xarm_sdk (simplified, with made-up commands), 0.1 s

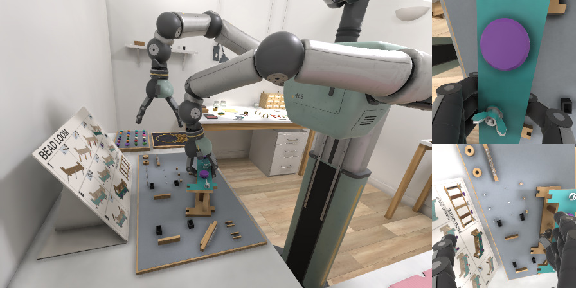R 570 -270 242, 0 0 -100, -95 31 0, 126, tips 0 -76 145, 23 74 147, 0 74 147, -23 74 147. L 446 -121 79, -24 9 -97, 90 -34 -26, 19, tips 0 19 145, 23 -17 147, 0 -17 147, -23 -17 146. Camera 720 466 456, -43 -82 -37, -90 43 9
right.set_servo_cartesian([570.1, -269.6, 241.8, 179.8, 0.2, -108.3])
right.set_gripper_position(850)
right.move_thumb(0.0, -75.6, 145.0)
right.move_index(23.0, 73.8, 146.8)
right.move_middle(0.0, 73.9, 146.5)
right.move_ring(-23.0, 74.1, 146.5)
left.set_servo_cartesian([446.2, -120.6, 78.6, -165.0, 0.1, 69.2])
left.set_gripper_position(125)
left.move_thumb(0.0, 19.3, 145.1)
left.move_index(23.0, -17.2, 146.6)
left.move_middle(0.0, -16.9, 146.6)
left.move_ring(-23.0, -17.4, 146.4)

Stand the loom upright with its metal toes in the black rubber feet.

right.set_servo_cartesian([570.2, -269.5, 241.8, 179.8, 0.2, -108.3])
right.move_thumb(0.0, -75.5, 145.1)
right.move_index(23.0, 74.5, 146.9)
right.move_middle(0.0, 73.3, 147.0)
right.move_ring(-23.0, 73.7, 146.7)
left.set_servo_cartesian([446.0, -121.0, 78.6, -164.9, 0.1, 69.1])
left.set_gripper_position(78)
left.move_thumb(0.0, 16.7, 145.2)
left.move_index(23.0, -14.0, 146.7)
left.move_middle(0.0, -15.2, 146.6)
left.move_ring(-23.0, -14.1, 146.4)
